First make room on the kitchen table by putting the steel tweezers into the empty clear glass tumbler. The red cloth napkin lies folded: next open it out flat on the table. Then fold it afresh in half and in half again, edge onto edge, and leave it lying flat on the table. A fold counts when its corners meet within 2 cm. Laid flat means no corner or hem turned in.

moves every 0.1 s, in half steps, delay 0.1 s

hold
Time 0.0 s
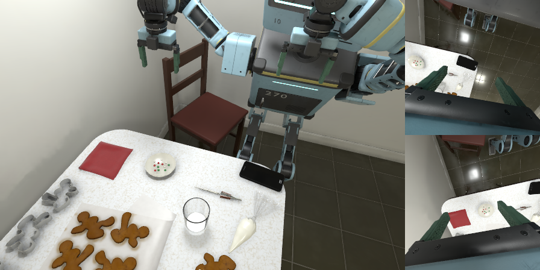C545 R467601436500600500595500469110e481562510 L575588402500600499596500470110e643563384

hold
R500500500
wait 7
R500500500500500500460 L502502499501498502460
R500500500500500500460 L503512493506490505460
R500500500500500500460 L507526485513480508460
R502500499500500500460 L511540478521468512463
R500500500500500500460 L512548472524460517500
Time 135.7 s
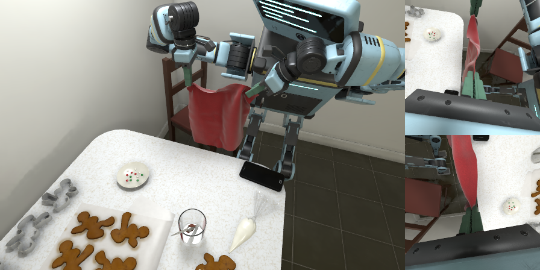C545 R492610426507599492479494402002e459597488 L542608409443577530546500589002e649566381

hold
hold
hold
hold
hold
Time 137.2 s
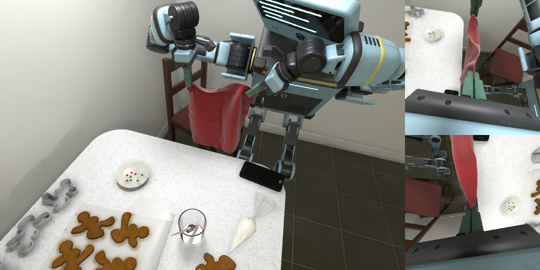C545 R492610426507599492479494402002e459597488 L542608409443577530546500589002e649566381

hold
hold
hold
hold
hold
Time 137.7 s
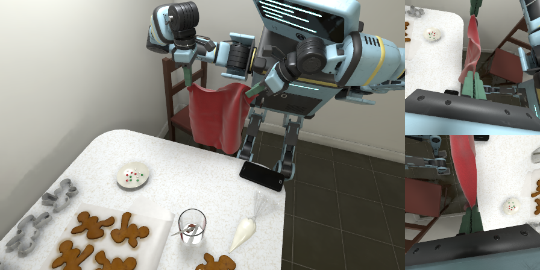C545 R492610426507599492479494402002e459597488 L542608409443577530546500589002e649566381

hold
hold
hold
hold
hold
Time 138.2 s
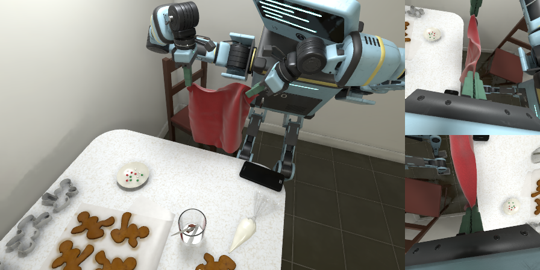C545 R492610426507599492479494402002e459597488 L542608409443577530546500589002e649566381

hold
hold
hold
hold
hold
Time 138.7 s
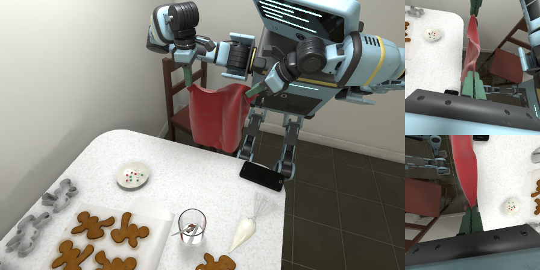C545 R492610426507599492479494402002e459597488 L542608409443577530546500589002e649566381

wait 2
R499510502 L500514500497498495500e493504499
R497522503502502501500 L500530500494496489500e484510497
R495536503 L502546501493494484500e476512498
R493542505502504501500 L502554501491492479500e467510501
R493548505502504501500 L503562503488492477500e460516500
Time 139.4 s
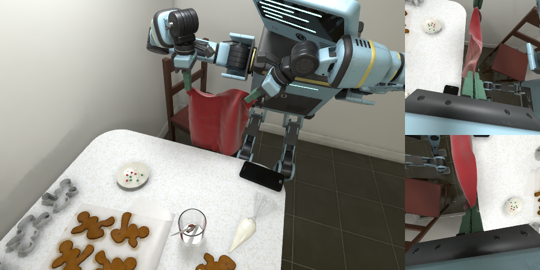C545 R491617427506600493477495403002e459600490 L542617410451584523542499591002e644568380

R493548505502504501500 L503564503488492477500e459522499
R493546505502504501500 L503560503490492478500e459524499
R495538503 L502550501490492481500e463522500
R495528503500502500500 L502536501492494485500e470518501
R497520503 L502526501496496489500e480512501
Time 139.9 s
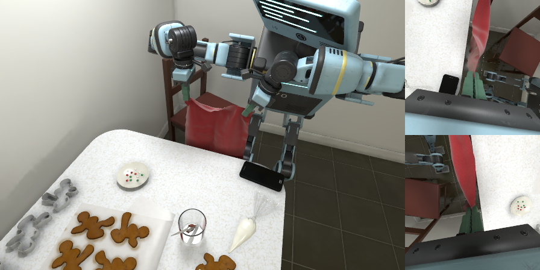C545 R489628428505600495474496404002e459605495 L542631410467594512536500593002e634574380

R499510502 L502514501498498493500e490504502
Le497502500
R500500500
hold
hold
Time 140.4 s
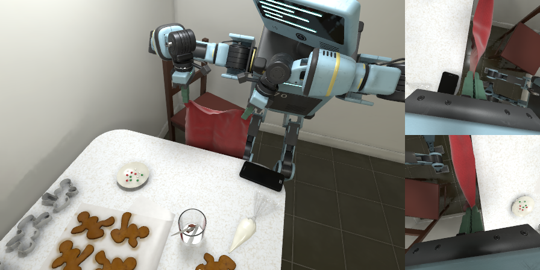C545 R489629428505600494474496404002e459605496 L543633410470595511535500594002e632575380

hold
hold
hold
hold
hold
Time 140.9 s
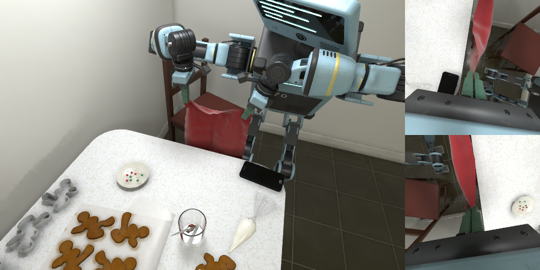C545 R489629428505600494474496404002e459605496 L543633410470595511535500594002e632575380

hold
hold
hold
hold
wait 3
R498514496502500501500 L498514496500498500500
